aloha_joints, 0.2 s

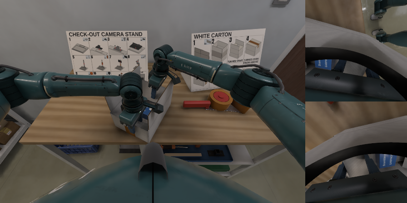R joints 77 9 -83 60 -101 81 -14, 567 -16 915, 5 12 -99, -90 43 1, 50. L joints 80 28 -95 112 77 -86 -30, 380 66 916, 2 3 -100, -90 43 -1, 48. Torso joints 432. Base. Head 0 48. Camera 108 0 1358, 67 0 -74, 0 -100 0
[1.402, 0.483, -1.661, 1.949, 1.344, -1.499, -0.531, 0.44, 1.340, 0.159, -1.450, 1.050, -1.771, 1.409, -0.243, 0.45, 0.432, 0.000, 0.000, 0.000, 0.002, 0.839]

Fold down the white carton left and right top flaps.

[1.400, 0.491, -1.666, 1.969, 1.342, -1.504, -0.518, 0.42, 1.343, 0.150, -1.451, 1.019, -1.771, 1.407, -0.265, 0.42, 0.432, 0.000, 0.000, 0.000, 0.002, 0.838]
